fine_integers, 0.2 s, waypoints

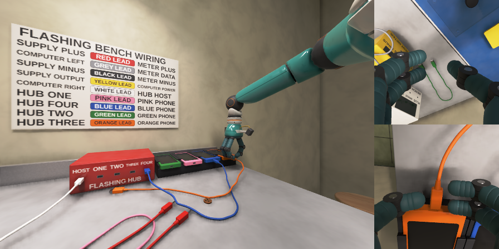R 397 -580 42, 0 2 -100, 21 98 2, 23, tips 0 -21 129, 12 19 130, -12 19 130. L 336 436 235, 19 9 -98, -44 90 0, 24, tips 0 21 146, 12 -20 147, -12 -20 147. Base. Head -45 0. Camera 163 -64 187, 71 -71 0, -71 -71 0
39718,-58026,4249,-3299,-31230,-368,2275,0,-2066,12939,1151,1934,13019,-1152,1904,13023,33583,43551,23454,-6708,28570,694,2367,0,2103,14562,1151,-1974,14696,-1151,-1974,14692,0,0,0,-7858,1

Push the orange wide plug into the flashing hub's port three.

39320,-57214,5979,-3169,-31283,-324,2276,0,-2065,13028,1151,1964,13022,-1152,1979,13063,33569,43560,23457,-6708,28568,691,2360,0,2131,14570,1151,-1917,14650,-1151,-1964,14697,-12,5,0,-7855,1
